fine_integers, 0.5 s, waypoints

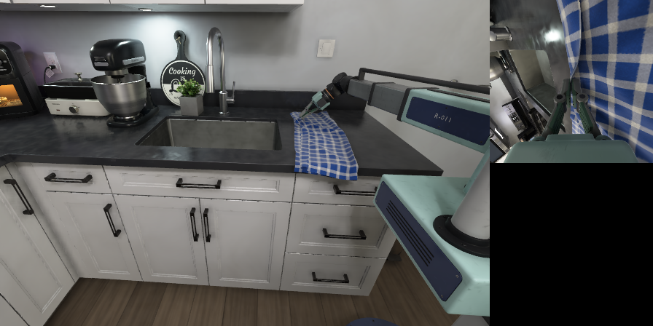R 793 302 953, 7 69 -72, -7 -71 -70, 2. Base. Camera -343 532 1314, 87 5 -50, 6 -100 1
79302,30197,95265,-23700,1165,-468,168,0,0,0

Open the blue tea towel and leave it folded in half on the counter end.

79923,30714,98291,-27748,1702,-337,38,-1,-17,0
